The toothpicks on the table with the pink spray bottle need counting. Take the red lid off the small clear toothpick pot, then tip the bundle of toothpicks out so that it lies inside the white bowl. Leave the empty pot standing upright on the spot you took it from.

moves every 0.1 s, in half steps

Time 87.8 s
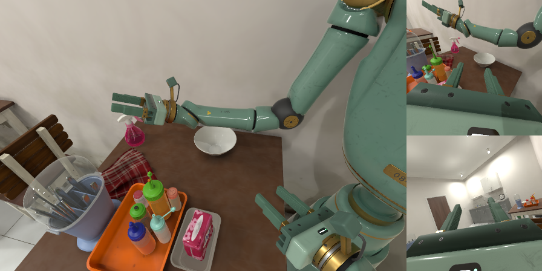C543 R438570359415454477466515593061e556588367 L531596308455521587589520541048e622582236

R502542499e501546497 L502542499e498542492
R503544501e501546497 L500544500e499542494
R501542502e500546500 L500542500e499542494
R500542500e499546498 L501540502e498542492
R500542500e499546498 L501542502e498542492
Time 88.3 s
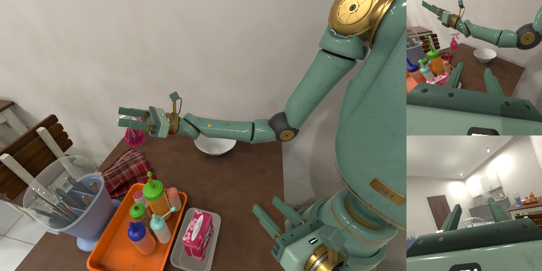C543 R438582359415454477466515593061e556600366 L531607308455521587589520541048e622593234

R500542500e501546497 L500544500e498544492
R501540502e500546500 L500540500e498542492
R500540500e502546499 L500540500e498542492
R500540500e501544497 L502540499e497542490
R500542500e501546497 L502542499e497542490
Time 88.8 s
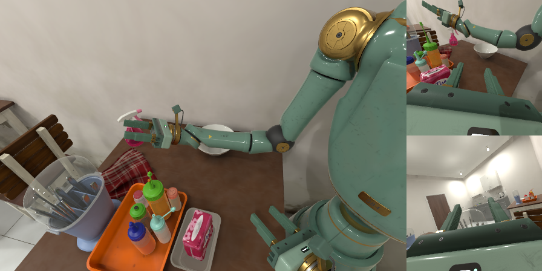C543 R438593359415454477466515593061e556612366 L531619308455521587589520541048e621605232

R502542499e501546497 L500542500e497542490
R503540501e502546499 L501540502e497542490
R501538502e502546499 L501538502e496540489
R501534502e500546500 L500536500e495540487
R500528500e499546503 L500530500e492538484
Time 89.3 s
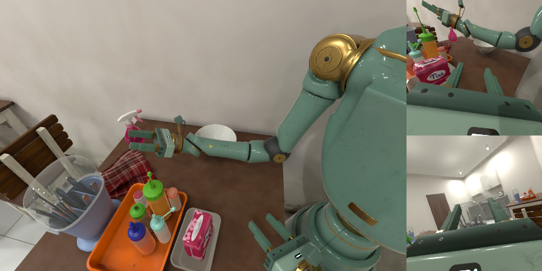C543 R438603359415454477466515593061e556625366 L531629308455521587589520541048e619616229

R500518500e501534502 L500518500e493526485
R503510501e500518500 L503510501e496512489
Re501504497
R503500501
hold
hold
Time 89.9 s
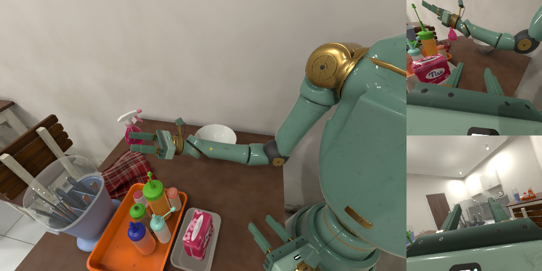C543 R438605359415453477466515593061e556629366 L531631308455521587589520541048e618619226

hold
R494504490503490501500
R486508476505478501500
R474516460510460501500
R467528450514448501500
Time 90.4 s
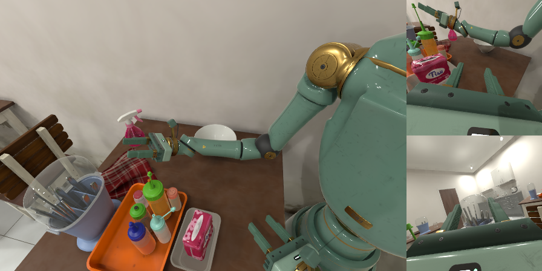C543 R434607353422454457448510585061e551627372 L531631308455521587589520541048e618619226

R469544449522442494500
R478562455529442487500e412444551
R492580467537448480500e423442542
R504594479545458473500
R513604494552468471500
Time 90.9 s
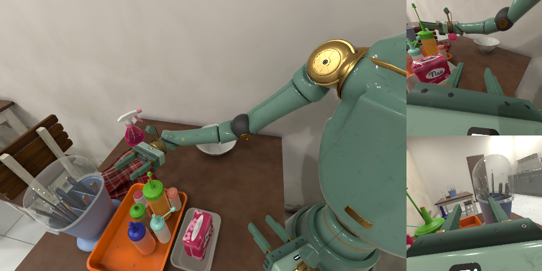C543 R431627345446485417416500554061e530614385 L531631308455521587589520541048e618619226

R521610508556478469500
R527610518557486466500
R531602524553494468500
R524578521542498477500
R518550515528500485500
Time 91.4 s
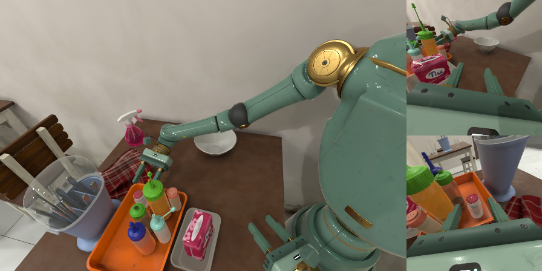C543 R437650351456535417411499546061e529609395 L531631308455521587589520541048e618619226

R510524505514500492500
R504506502505500497500
hold
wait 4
R502498499
hold
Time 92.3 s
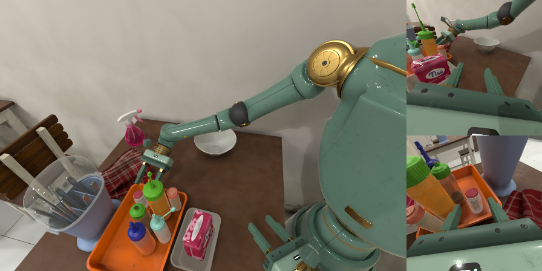C543 R438652351457539419411500547061e529609397 L531631308455521587589520541048e618619226

hold
hold
R498504492
R495510484
R489518474
